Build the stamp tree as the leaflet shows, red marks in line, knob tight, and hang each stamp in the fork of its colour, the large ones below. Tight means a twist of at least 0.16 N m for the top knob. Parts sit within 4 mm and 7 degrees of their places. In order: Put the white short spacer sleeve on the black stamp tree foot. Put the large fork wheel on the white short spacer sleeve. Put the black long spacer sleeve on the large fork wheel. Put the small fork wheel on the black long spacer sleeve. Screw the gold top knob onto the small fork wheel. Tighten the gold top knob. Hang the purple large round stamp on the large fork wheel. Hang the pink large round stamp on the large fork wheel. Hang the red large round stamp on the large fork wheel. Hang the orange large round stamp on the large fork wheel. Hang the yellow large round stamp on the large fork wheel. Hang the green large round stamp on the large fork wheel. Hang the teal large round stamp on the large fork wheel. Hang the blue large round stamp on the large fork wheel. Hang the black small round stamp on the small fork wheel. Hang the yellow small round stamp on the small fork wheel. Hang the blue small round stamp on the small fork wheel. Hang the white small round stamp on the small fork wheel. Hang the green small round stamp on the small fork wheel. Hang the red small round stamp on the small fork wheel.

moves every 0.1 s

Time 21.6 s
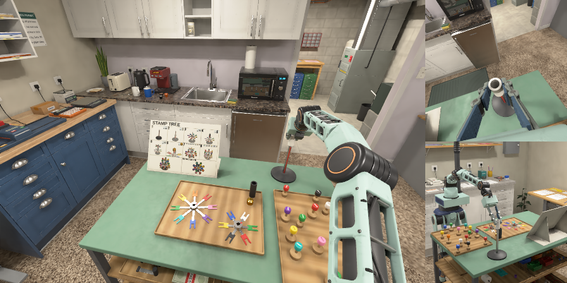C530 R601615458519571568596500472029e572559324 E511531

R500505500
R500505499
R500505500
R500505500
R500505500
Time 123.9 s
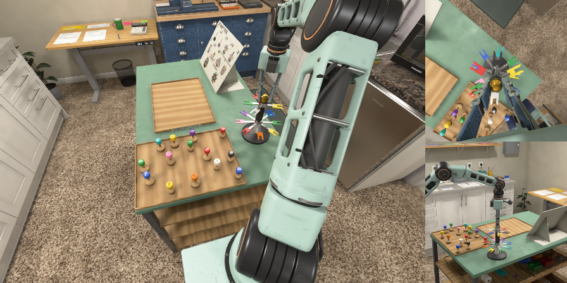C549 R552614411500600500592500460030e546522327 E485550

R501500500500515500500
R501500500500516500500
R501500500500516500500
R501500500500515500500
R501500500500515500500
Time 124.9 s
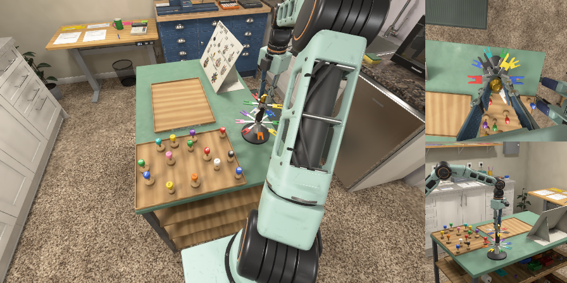C549 R552614411500600500557500418030e542522328 E485550

hold
hold
R501500500500504500500
R500500501500517500500
R500500501500530500500
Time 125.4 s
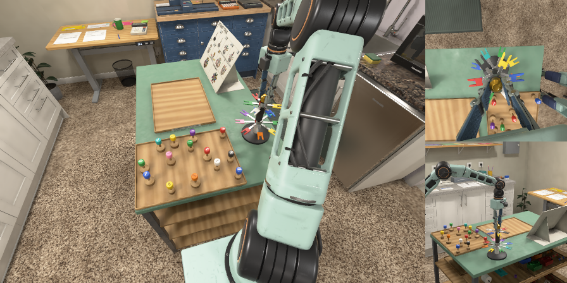C549 R552614411500600500547500412030e541522328 E485550

R500500501500536500500
R500500501500537500500
R500500500500537499500
R500500500500537499500
R500500500500537500500
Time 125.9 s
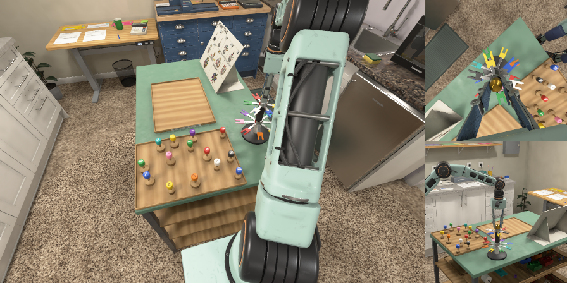C549 R552615412500600500479500402030e537521329 E485550

R500500500500537500500
R500500500500536500500
R500500500500536500500
R500500500500537499500
R500500500500537499500
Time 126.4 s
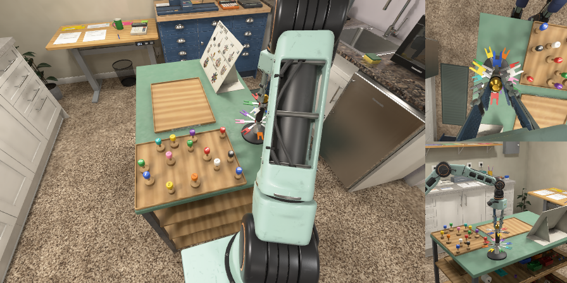C549 R552615412500600500417500444030e532522330 E485550

R500500500500537500500
R500500499500537500500
R500500499500533500500
R500500499500520500500
hold
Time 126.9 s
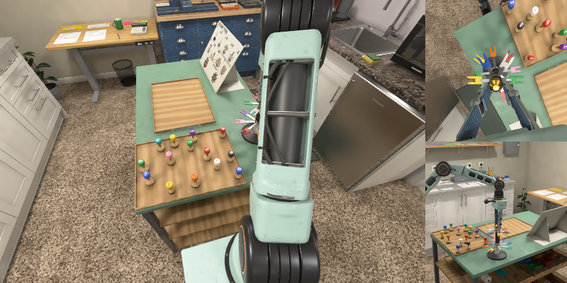C549 R552615412500600500400500493030e528522330 E485550

hold
R500500500500500500517
hold
hold
hold
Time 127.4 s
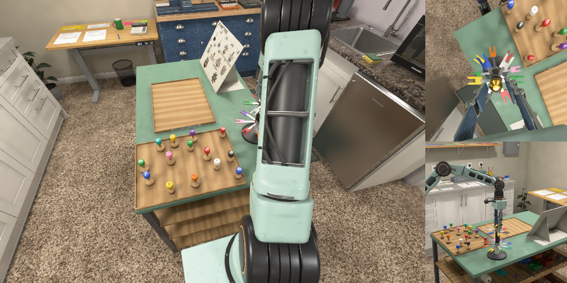C549 R552615412500600500400500494047e528522331 E485550

hold
hold
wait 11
R500500500500497500500
R500500499500486500500
R500500499500475500500
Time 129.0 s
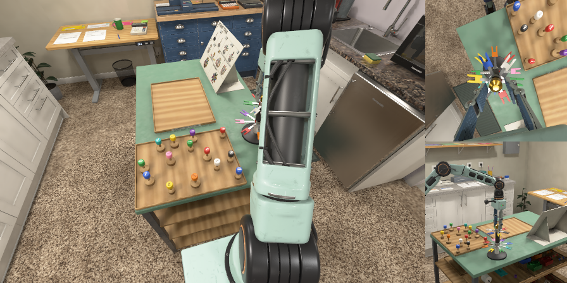C549 R552615412500600500402500479047e529522330 E485550

R500500499500470500500
R501500500500469500500
R501500500500469500500
R501500500500470500500
R499500500500469500500
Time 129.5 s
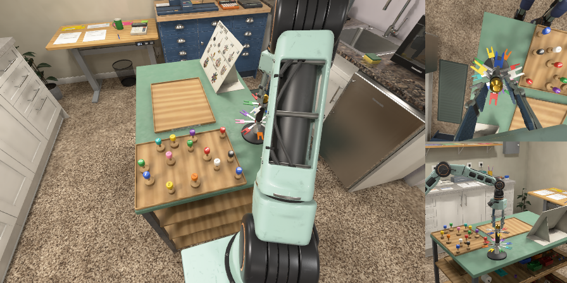C549 R553615412500600500430500429047e532522330 E485550

R500500500500470500500
R500500500500470501500
R500500500500469501500
R500500499500469500500
R500500499500470500500
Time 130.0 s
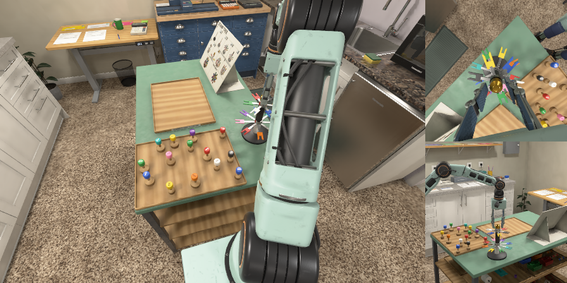C549 R552615412500600500481500402047e535522329 E485550

R500500500500469500500
R500500500500469500500
R500500500500470500500
R500500500500470500500
R500500500500470500500
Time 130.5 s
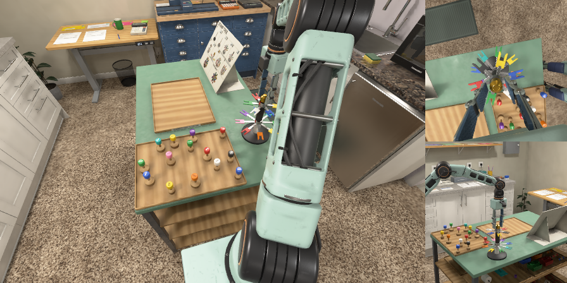C549 R552614412500600500537500407047e538522329 E485550

R500500500500469500500
R499500500500469500500
R500500500499470500500
R500500500499470500500
R500500500500469500500
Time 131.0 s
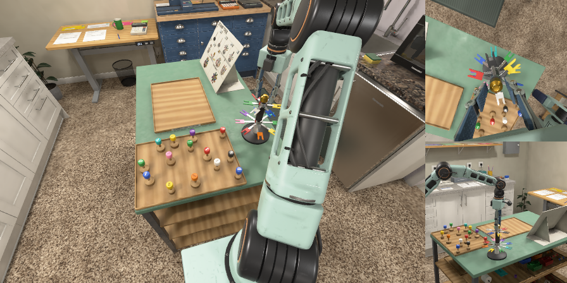C549 R552615412500600499582499443047e541522328 E485550

R500500500500469500500
R500500500500470500500
R501500500500470501500
R501500500500469501500
R500500500500472500500
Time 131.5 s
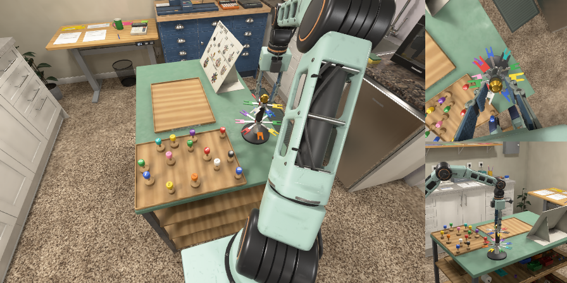C549 R553615412500600499600500497047e545523328 E485550

R500500500500484500500
R500500500500495500500
R500500500
hold
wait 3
R500500500500500500460
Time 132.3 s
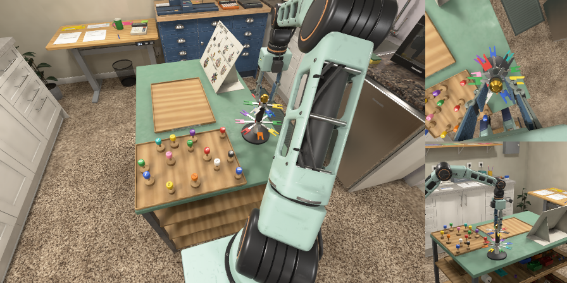C549 R553615412500600499600500506047e545523328 E485550

R500500500500500500460
R500500500500500500460
R500500500500500500460
hold
hold
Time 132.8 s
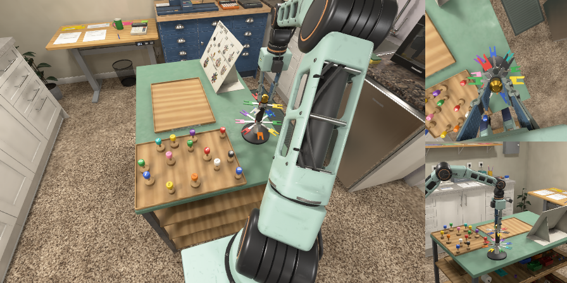C549 R553615412500600499600500506030e545523328 E485550

hold
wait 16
R500500500500504500500
R500500500500518500500
R500500500500532500500
R500500500500538500500
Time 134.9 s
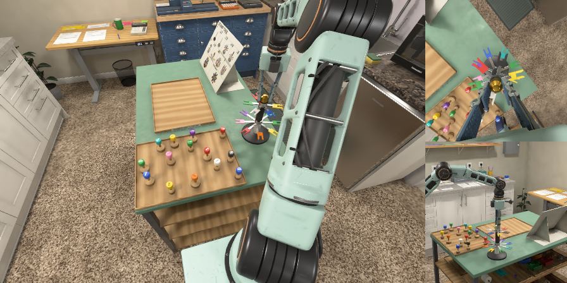C549 R552615412500600499597500474030e544522328 E485550

R500500500500540499500
R500500500500540499500
R500500500500540500500
R500500500500540500500
R500500500500539499500
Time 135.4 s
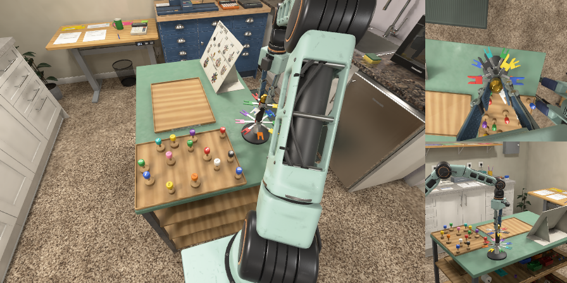C549 R552615412499600499553500415030e539522329 E485550

R500500500500539499500
R500500500500540500500
R500500500500540500500
R500500500500540500500
R500500500500539500500
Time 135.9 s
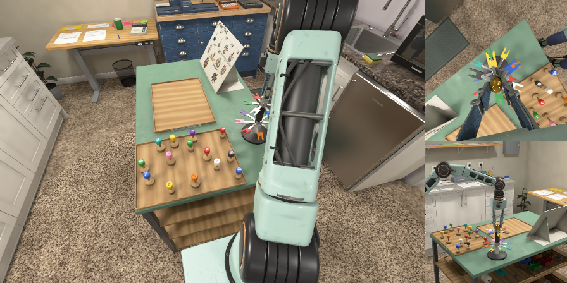C549 R552615412499600500480500402030e534522329 E485550

R500500500500539499500
R500500500499539499500
R500500500500540500500
R500500500500539500500
R500500500500539500500
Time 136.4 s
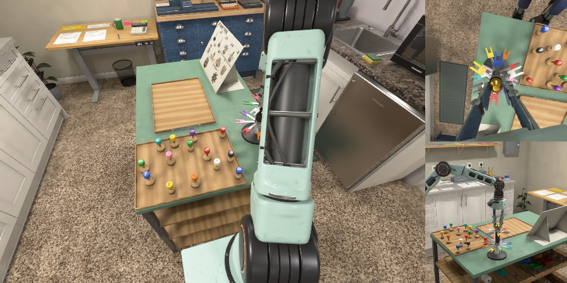C549 R552615412500600500419500441030e529522330 E485550

R500500500500539500500
R500500500500540500500
R500500500500536500500
R500500500500521500500
hold
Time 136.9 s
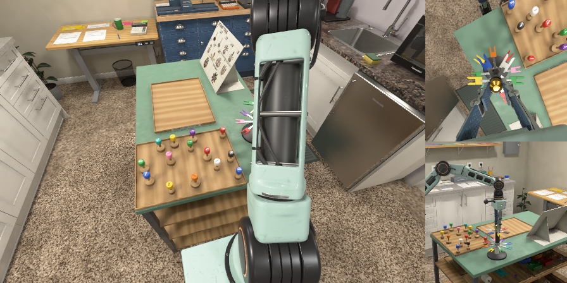C549 R553615412500600500400500493030e525522331 E485550

R500500500500501500500
hold
hold
R500500500500500500517
hold
hold
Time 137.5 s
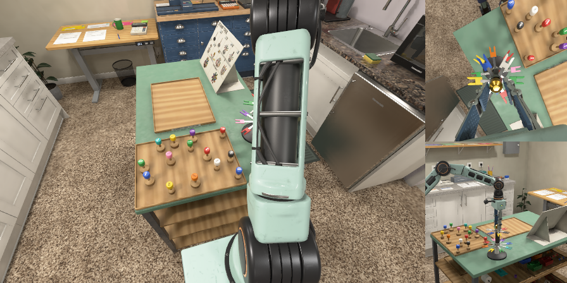C549 R552615412500600500400500494044e525522331 E485550

hold
hold
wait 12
R500500500500497500500
R500500500500486500500
R500500500500475500500
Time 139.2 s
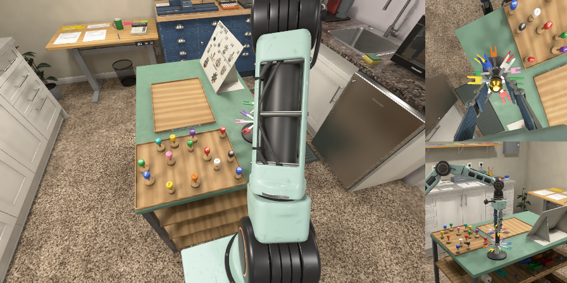C549 R552615412500600500401500485047e525522331 E485550

R500500500500470500500
R500500500500469500500
R500500500500469500500
R501500500500469500500
R500500500500469500500
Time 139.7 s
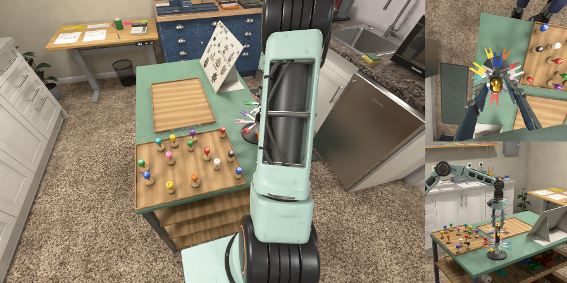C549 R553615412500600500422500438047e529522330 E485550

R500500500500470501500
R500500500500470501500
R500500500500470500500
R500500500500469500500
R499500500500469500500
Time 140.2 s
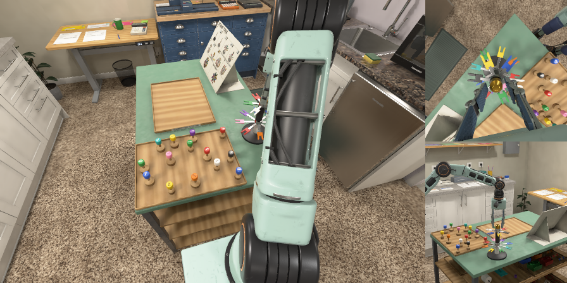C549 R552615412499600500475500403047e532522330 E485550

R500501500500469500500
R500500500500470500500
R500500500500470500500
R499500500500470500500
R500500499500470500500
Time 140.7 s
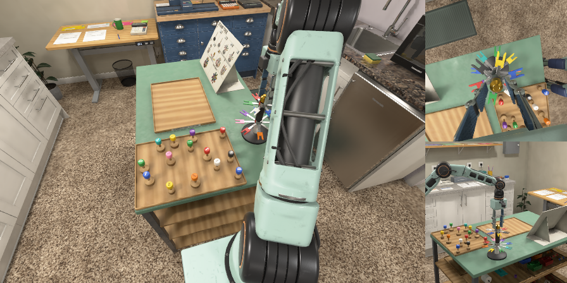C549 R552615412499600500526500404047e535522329 E485550

R500500499499469500500
R500500500499469500500
R500500501500470500500
R501500501500470500500
R500500500500469501500
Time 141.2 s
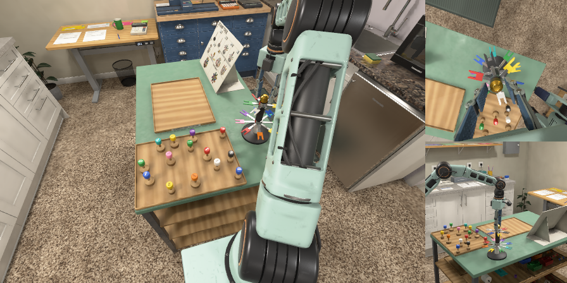C549 R552615412500600499578499438047e538522329 E485550

R501500500500469501500
R500500500500470500500
R500500500500470500500
R499500500500469500500
R501500500500472500500
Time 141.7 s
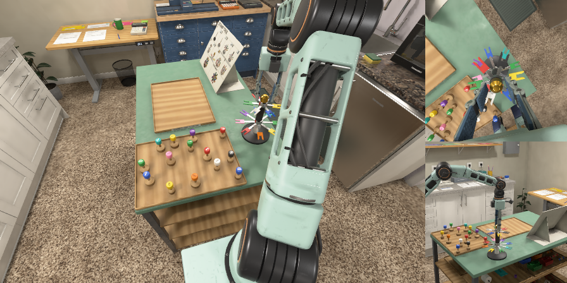C549 R552615412500600499600500492047e542522329 E485550

R500500500500484500500
R500500500
hold
hold
hold
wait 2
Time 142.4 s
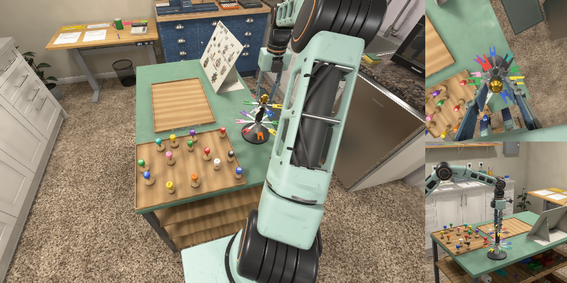C549 R553615412500600499600500506047e542523328 E485550

R500500500500500500460
R500500500500500500460
R500500500500500500460
R500500500500500500464
R500500500
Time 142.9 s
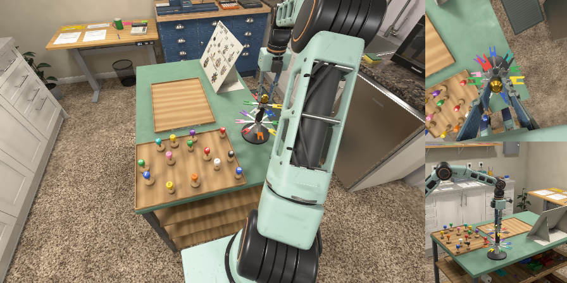C549 R553615412500600499600500506030e542523328 E485550

hold
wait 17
R500500500500504500500
R500500500500518500500
R500500500500532500500
R500500500500539500500
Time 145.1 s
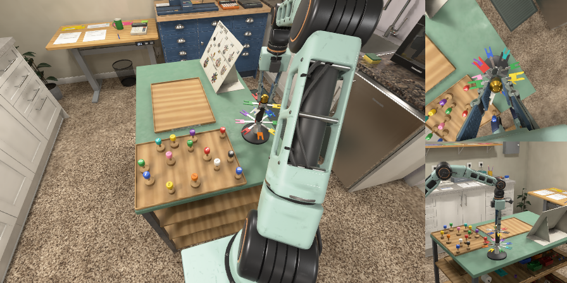C549 R552615412500600499599500488030e541522329 E485550

R500500500500540500500
R500500500500540500500
R500500500500539500500
R500500500500539499500
R500500500500540499500
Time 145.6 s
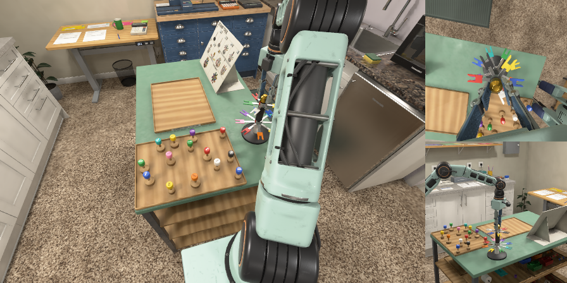C549 R552615412499600499565500424030e536522330 E485550

R500500500500539500500
R500500500500539500500
R500500500500539499500
R500500500500540499500
R500500500500540500500
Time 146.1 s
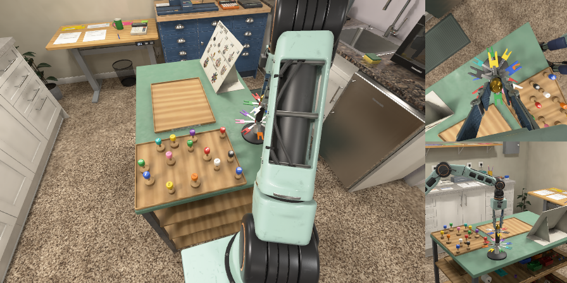C549 R552615412499600500488500401030e532522330 E485550

R500500500500540500500
R500500500500539500500
R500500500500539500500
R500500500500540500500
R500500500500539500500
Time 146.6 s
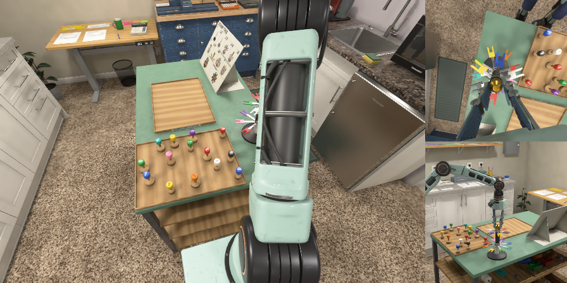C549 R552615412499600500423500436030e527522331 E485550

R500500500499539500500
R500500500499540500500
R500500500500536500500
R500500500500521500500
hold
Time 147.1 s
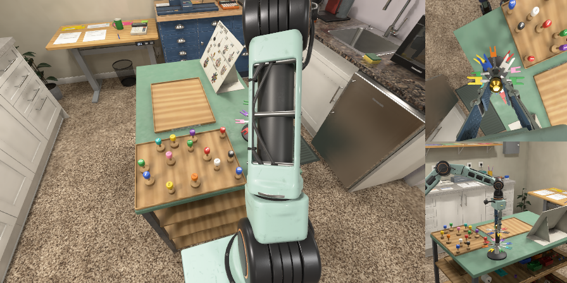C549 R553615412499600501400499493030e523523332 E485550

hold
R500500500500500500517
hold
hold
hold
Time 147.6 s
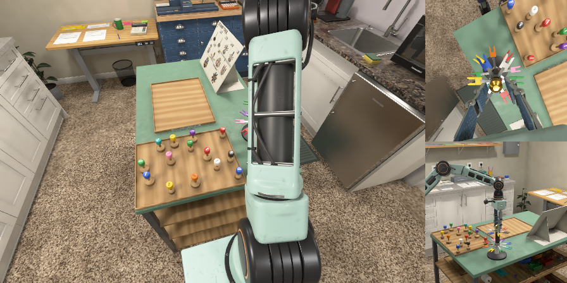C549 R552615412499600501400499494047e523523332 E485550

hold
hold
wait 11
R500500500500497500500
R500500500500486500500
R500500500500475500500
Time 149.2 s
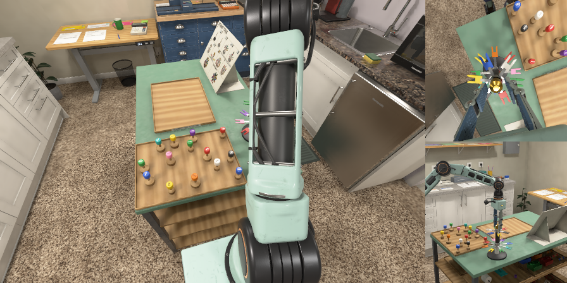C549 R553615412499600500401499485047e523523332 E485550

R500500500500470500500
R500500500500469500500
R500500500500469500500
R500499501500470500500
R500499501500470501500
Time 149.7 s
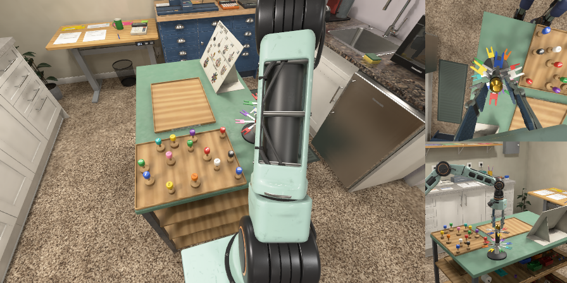C549 R553615412499600500430499429047e527523331 E485550

R500500500500469501500
R500501499500470500500
R499500500500470500500
R499500500500470500500
R500500500500469500500
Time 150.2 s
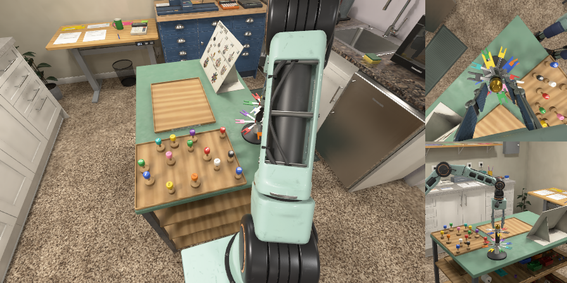C549 R552615412499600499481499402047e530522331 E485550

R500500500500470500500
R501500500500470500500
R500500500500469500500
R501500500500469500500
R500500500500470501500
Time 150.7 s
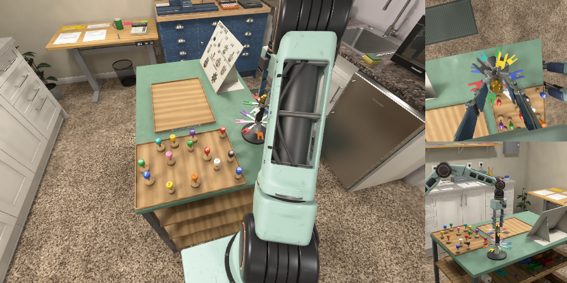C549 R552615412500600499538499407047e533522330 E485550

R500500500500470500500
R500500500500469500500
R500500499500469500500
R500500499500470500500
R500500500500470500500
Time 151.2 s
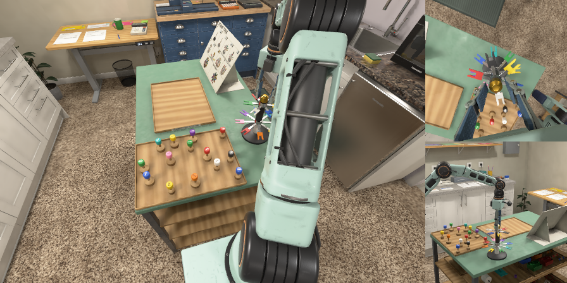C549 R552615412500600499582499443047e536522329 E485550

R500500500499470500500
R500501500499470500500
R499500501500470500500
R500500500500469500500
R500500500500472500500
